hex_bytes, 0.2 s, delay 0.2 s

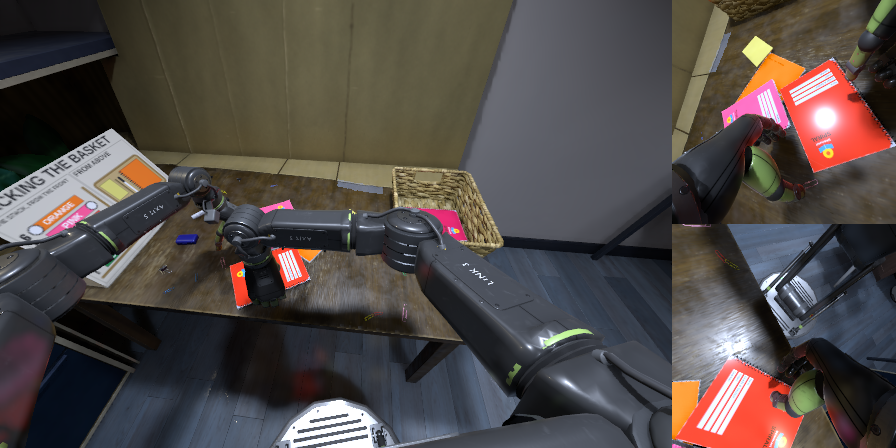R -152 543 315, -16 87 47, 30 50 -81, 30, tips 15 24 124, 21 69 126, 4 69 125, -12 70 122, -27 72 109. L -284 535 438, -28 94 -19, -78 -34 -52, 80, tips 15 1 124, 21 -94 126, 4 -94 126, -12 -95 121, -28 -96 107. Base. Head -8 46. Camera 1355, 0 72 69, 100 0 0

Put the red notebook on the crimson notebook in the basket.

8008428BF800800800AFF8008008008008008008008008008008008008008008008097C18BF7F67FD7F62CC800800800800800800800800800800800800800800800800800800800800
